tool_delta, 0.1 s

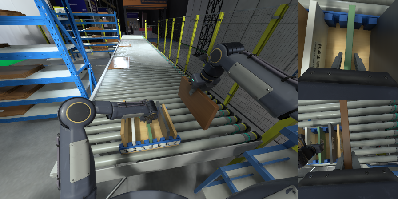R 230 282 431, -7 91 41, 98 -1 17, 18. L -13 559 483, -8 90 42, 99 1 16, 34. Base. Head 0 37. Camera 836, 0 61 80, 100 0 0

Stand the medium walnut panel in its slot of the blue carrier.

R500499499500500500482 L514500472 B500500500
